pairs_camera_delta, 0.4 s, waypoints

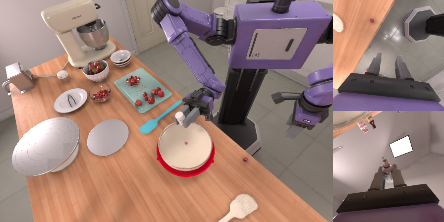R 50 32 556, -62 58 -53, 75 24 -62, 25. L 416 59 579, 10 62 78, 47 -72 51, 40. Camera 1593, -10 -62 -78

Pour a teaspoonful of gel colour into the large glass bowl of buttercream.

R: position x=+0 y=+0 z=+0 rotation rx=+0.0 ry=+0.5 rz=-0.1 grip=-7 | L: position x=+0 y=+0 z=+0
